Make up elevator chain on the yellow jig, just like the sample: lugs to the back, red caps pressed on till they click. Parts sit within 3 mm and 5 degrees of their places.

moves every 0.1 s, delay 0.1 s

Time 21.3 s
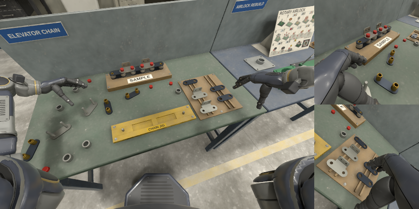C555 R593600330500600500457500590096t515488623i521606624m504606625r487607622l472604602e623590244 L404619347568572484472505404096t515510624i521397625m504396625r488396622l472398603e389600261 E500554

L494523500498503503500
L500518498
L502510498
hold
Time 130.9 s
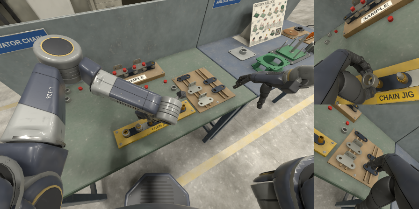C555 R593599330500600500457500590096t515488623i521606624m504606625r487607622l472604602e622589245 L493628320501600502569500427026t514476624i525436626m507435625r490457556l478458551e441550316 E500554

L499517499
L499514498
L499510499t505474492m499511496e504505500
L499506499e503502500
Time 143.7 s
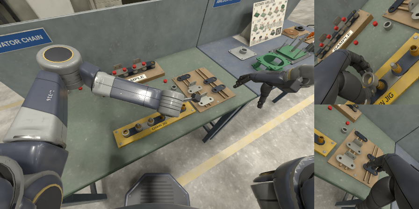C555 R593599330500600500457500590096t515488623i521606624m504606625r487607622l472604602e622589245 L508624328500600500523500403025t516474624i524434625m506434625r490457556l478459551e439555316 E500554

hold
hold
L499500497502500500500
L499501496
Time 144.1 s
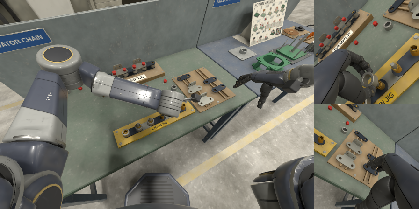C555 R593599330500600500457500590096t515488623i521606624m504606625r487607622l472604602e622589245 L507624328500600500523500403025t515474624i524434625m506434625r490457556l478459551e439555316 E500554

L499505496502500500500
L498509498
L498514499
L499518499
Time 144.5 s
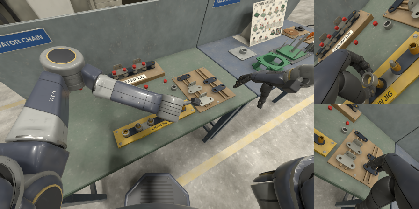C555 R593599330500600500457500590096t515488623i521606624m504606625r487607622l472604602e622589245 L507628328500600503523503403025t515474624i524434625m506434625r490457556l478459551e440558317 E500554

L500519499
L499516499e504506500
L499512499
L499508499500500500500
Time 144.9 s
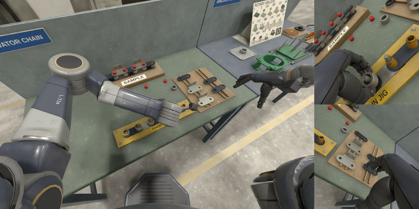C555 R593599330500600500457500590096t515488623i521606624m504606625r487607622l472604602e622589245 L507635327500600502523502403025t515474624i524434625m506434625r490457556l478459551e441561316 E500554

L499504499
hold
hold
L499500499t502487497i498507498m500506498
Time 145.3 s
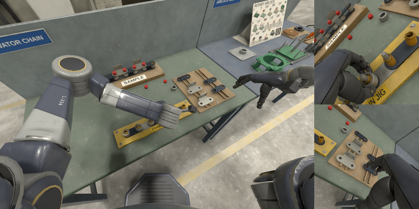C555 R593599330500600500457500590096t515488623i521606624m504606625r487607622l472604602e622589245 L507638328500600502523502403025t515474624i524434625m506434625r490457556l478459551e441563317 E500554

Lt501500500i500501500m500501500
Lt500501500i500498500m500499500
Lt500502500i500497500m500497500
Lt500503500i500496500m500496500
Lt500507500i500492500m500492500r500501502l500501502
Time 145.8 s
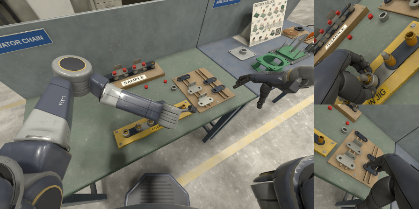C555 R593599330500600500457500590096t515488623i521606624m504606625r487607622l472604602e622589245 L507638328500600502523502403030t515476624i524432625m506432625r490457556l478459551e441563317 E500554

Lt500509500i500491500m500490500r500503503l500501504
Lt500507500r500502506l500501503
Lt500503500r500501504l501501505
Lm501499500
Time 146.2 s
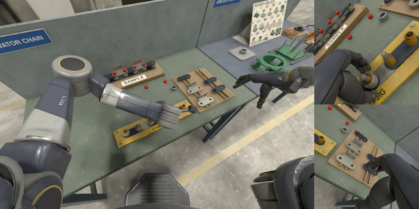C555 R593599330500600500457500590096t515488623i521606624m504606625r487607622l472604602e622589245 L507638328500600502523502403047t515485624i524422625m506422626r490460559l478460554e441563317 E500554

Lr500500502l501501504
Lr500500502l500500502
Lr500500502
Lr500500502l500500501
Lr500500502
Lr500500502
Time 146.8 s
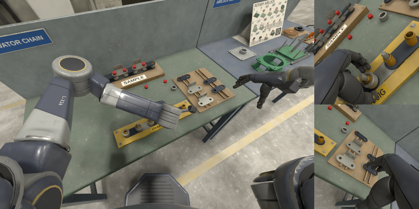C555 R593599330500600500457500590096t515488623i521606624m504606625r487607622l472604602e622589245 L507638328500600502523502403049t515485624i524422625m507421626r490460565l478461559e441563317 E500554

L498495499
L498489499
L494482501500499500500
L488477503500498500500
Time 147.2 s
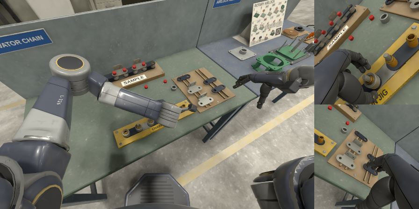C555 R593599330500600500457500590096t515488623i521606624m504606625r487607622l472604602e622589245 L506634328500600502524502403049t515485624i524422625m507421626r490460566l478461560e439561316 E500554

L477476506500495500500e478482497
L466479510500493500500
L457484513500491500500
L452490515500490500500e459491486
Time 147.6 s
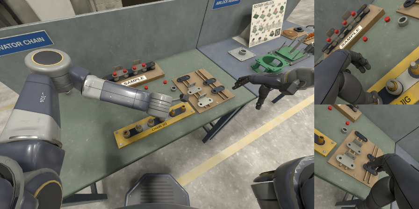C555 R593601330500600500457500590096t515488623i521606624m504606625r487607622l472604602e622590244 L495627331499600502531502405049t515485624i524422625m507421626r490460566l478461560e431557315 E500554

L450494516500490500500e459490483
L449497516499490500500e462494481
L449498516500489500500e464494480
L449501515500489500500e467496479
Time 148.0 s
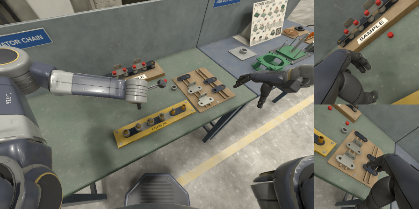C555 R593599330500600500457500590096t515488623i521606624m504606625r487607622l472604602e622589245 L471623340499600502548502412049t515485624i524422625m507421626r490460566l478461560e409551305 E500554

L449500516500489500500e470497478
L449499516500489500500e472496477
L449500516500490500500e475496477
L449499516500490500500e478498478
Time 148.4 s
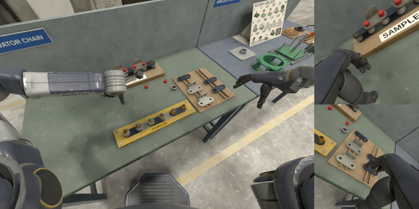C555 R593599330500600500457500590096t515488623i521606624m504606625r487607622l472604602e622589245 L452623346499600501560501420049t515485624i524422625m507421626r490460566l478461560e399549298 E500554

L450499516500489500500e482499481
L450500515500489500500e484500482
L449500515500489500500e487501484
L450500516500489500500e490501487
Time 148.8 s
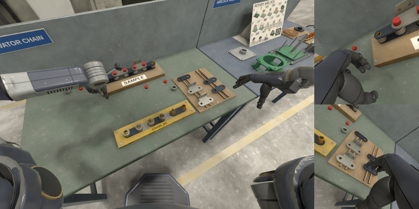C555 R593599330500600500457500590096t515488623i521606624m504606625r487607622l472604602e622590245 L429623354500600500572500431049t515485624i524422625m507421626r490460566l478461560e391549288 E500554

L450499516501490500500e493501490
L449499516501490501500e494503492
L450499516500489500500e496504495
L451499516500489500500e498505498
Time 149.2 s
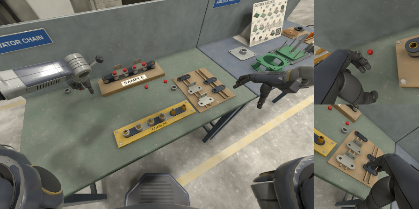C555 R593599330500600500457500590096t515488623i521606624m504606625r487607622l472604602e622589245 L405623362500600500583500445049t515485624i524422625m507421626r490460566l478461560e386550283 E500554

L450499515501489500500e500507502
L450500515501489500500e501508503
L450502516500490500500e505508509
L451504516500490501500
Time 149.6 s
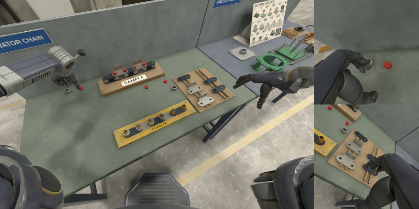C555 R593599330500600500457500590096t515488623i521606624m504606625r487607622l472604602e623589245 L385623368500600500591500458049t515485624i524422625m507421626r490460566l478461560e386552283 E500554

L456507514501491501500
L464511511501492500500
L476514507500495500500
L488514503500497501500
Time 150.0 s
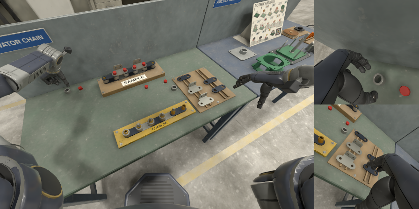C555 R593599330500600500457500590096t515488623i521606624m504606625r487607622l472604602e623589245 L367628374501600500595499470049t515485624i524422625m507421626r490460566l478461560e389558287 E500554

L496510501
hold
L500500499
hold
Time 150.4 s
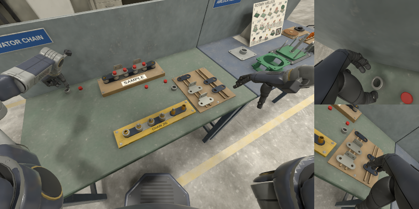C555 R593599330500600500457500590096t515488623i521606624m504606625r487607622l472604602e623589245 L365631375500600500596500471049t515485624i524422625m507421626r490460566l478461560e391561290 E500554

hold
hold
hold
L502499499
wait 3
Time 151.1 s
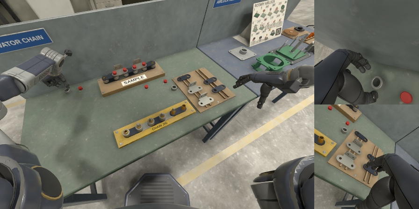C555 R593599330500600500457500590096t515488623i521606624m504606625r487607622l472604602e623589245 L365631375500600500596500471049t515485624i524422625m507421626r490460566l478461560e391561290 E500554

L499506499
L499513499e503506502
L499519499e505508505
L499521499501500500500
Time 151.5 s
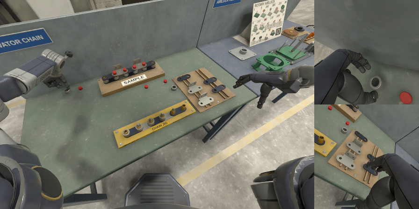C555 R593599330500600500457500590096t515488623i521606624m504606625r487607622l472604602e623589245 L365634375500600500596500471049t515485624i524422625m507421626r490460566l478461560e391562290 E500554

L500518499
L500513499
L500506499
hold
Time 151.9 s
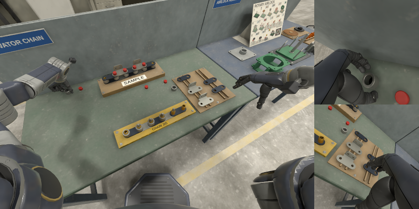C555 R593600330500600500457500590096t515488623i521606624m504606625r487607622l472604602e622590244 L365643375500600500596500471049t515485624i524422625m507421626r490460566l478461560e393567291 E500554

hold
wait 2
Lt500496500i499505500m500505500
Lt500495500
Lt500495500i500505500m500506500
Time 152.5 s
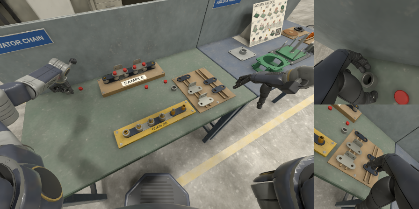C555 R593600330500600500457500590096t515488623i521606624m504606625r487607622l472604602e622590245 L365643375500600500596500471045t515484624i524424625m507423626r490460566l478461560e393568291 E500554

Lt500496500i500505500m500506500
Lt500496500i500505500m500506500
L500499499t500496500i500505500m500506500
Lt500496500i500505500m500506500
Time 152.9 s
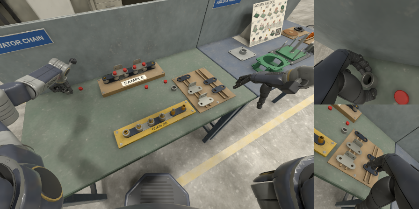C555 R593600330500600500457500590096t515488623i521606624m504606625r487607622l472604602e622590245 L365643375500600501596500471033t515478624i524430625m507431626r490460566l478461560e393568291 E500554

Lt500496500i500505500m500506500
Lt500499500i500501500m500501500
Lt500490498i499504499m499504498r500500499l501500499
Lt501480494i499508497m499509495r500500497l501500497
Lt502473491i498512496m499512494
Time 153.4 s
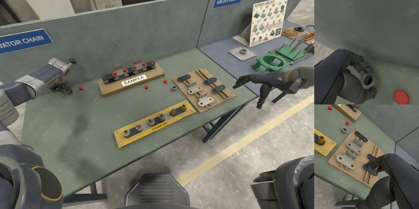C555 R593600330500600500457500590096t515488623i521606624m504606625r487607622l472604602e622590245 L365643375500600501596500471029t515477625i524433626m506434626r490460566l478461559e393568291 E500554

L500498499m500512495r500500497
L500492499t502475492i498513496m500513495r500500497l501500498
L501485499i499514496l501499498
L504476498r500500497l501499498
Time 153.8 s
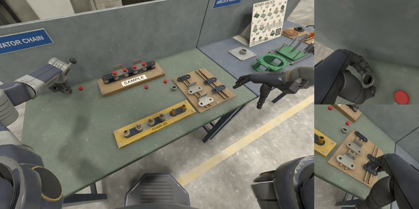C555 R593600330500600500457500590096t515488623i521606624m504606625r487607622l472604602e623590244 L365642375500600500596500471026t515475624i523433625m506434625r490460562l479461556e393567291 E500554

L508468497500501499500r500500497l500500498e495481497
Re500500503 L514465495500502499500e494477494
L521468493500503500500i498513496r500499497l500500498e494479492
L531473491500504500500e495481492
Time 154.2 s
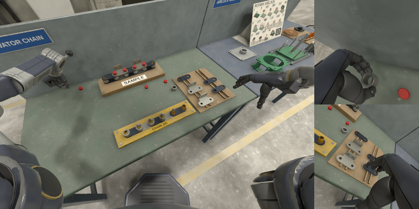C555 R593599330500600500457500590096t515488623i521606624m504606625r487607622l472604602e623590245 L368630374500600501595500470026t515475624i524434625m506435625r490460559l479460554e390559288 E500554

L539478489500505500500e497484495
L545486488499506500500r499499499l500499499e499487496
L548492487499507499500e501490500
L551496487500508499500e502494502
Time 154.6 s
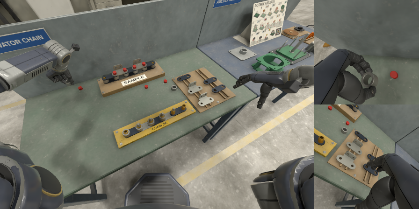C555 R593599330500600500457500590096t515488623i521606624m504606625r487607622l472604602e623589245 L384620370500600501593501463026t515475624i524434625m506435625r490459557l479460552e388551285 E500554

L551498486500508500500r500498499l500499499e505495506
L551499486500507500500e506496507
L551500486500507499500e508497510
L551500487499507499500e510500513
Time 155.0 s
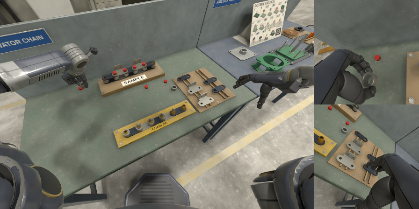C555 R593599330500600500457500590096t515488623i521606624m504606625r487607622l472604602e623590245 L407619365500600501588501452026t515475624i524434625m506435625r490457556l478458551e389548286 E500554

L550499487499507500500e513498515
L550500486500507500500e514501516
L551500486500507500500e518501519
L551499486500508499500e521500520
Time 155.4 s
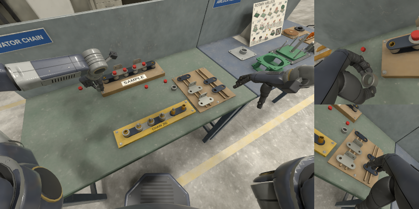C555 R593599330500600500457500590096t515488623i521606624m504606625r487607622l472604602e622589245 L429619359500600501582501443026t515475624i524434625m506435625r490457556l478458551e394548292 E500554

L550499486499508499500e522503520
L550499486499507500500e525502521
L550500486500507500500e527503521
L550500487500507500500e531504521
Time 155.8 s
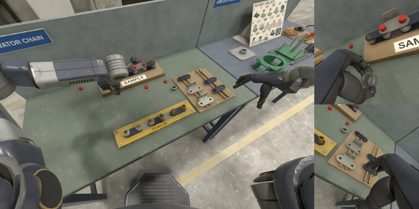C555 R593599330500600500457500590096t515488623i521606624m504606625r487607622l472604602e622590245 L451619353500600500575500434026t515475624i524434625m506435625r490457556l478458551e404548301 E500554

L550499486500507499500e531504519
L550499486500507499500e534504518
L550499486500508500500e537504517
L549499486500508500500m499512496e540505515
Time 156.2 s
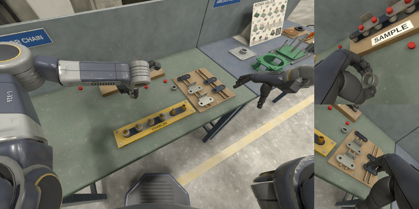C555 R593599330500600500457500590096t515488623i521606624m504606625r487607622l472604602e622589245 L474619347501600500568500426026t515475624i524434625m506435625r490457556l478458551e418550310 E500554

L549500487500507499500e539504512
L550500486500507499500e542505510
L550500486500507500500e544506508
L548501486500507500500e542507505
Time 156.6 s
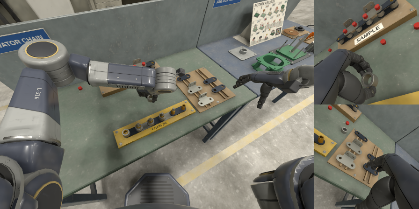C555 R593599330500600500457500590096t515488623i521606624m504606625r487607622l472604602e622589245 L496619342501600500559500419026t515475624i524434625m506435625r490457556l478458551e436552315 E500554

L546503487500507499500e540507502
L539506489500506499500e537505499
L531508491500505500500
L519509494
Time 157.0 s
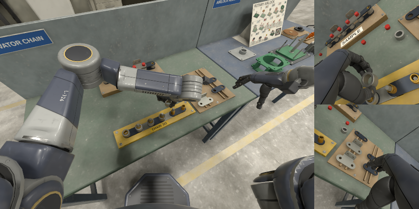C555 R593599330500600500457500590096t515488623i521606624m504606625r487607622l472604602e622589245 L518621336500600500550500413026t515475624i524434625m506435625r490457556l478458551e456554316 E500554

L509508497501502499500
L502506498
hold
hold
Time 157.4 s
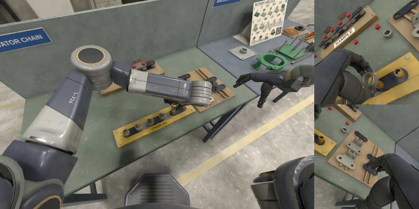C555 R593598330500600500457500590096t515488623i521606624m504606625r487607622l472604602e622589245 L522624335501600500548500412026t515475624i524434625m506435625r490457556l478458551e459556316 E500554

hold
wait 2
L498499499
L497499499
hold
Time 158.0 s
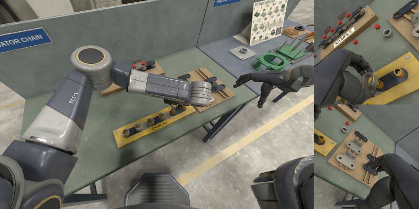C555 R593598330500600500457500590096t515488623i521606624m504606625r487607622l472604602e622589245 L522624335501600500548500412026t515475624i524434625m506435625r490457556l478458551e458556316 E500554

hold
hold
L499499499500500501500
L498500498
L498504498500500501500
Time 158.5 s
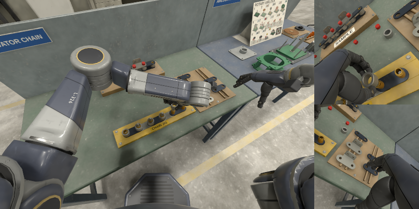C555 R593598330500600500457500590096t515488623i521606624m504606625r487607622l472604602e622589245 L522624335500600500548500412026t515475624i524434625m506435625r490457556l478458551e458556316 E500554

L498509499
L499514499
L499518499
L499518499
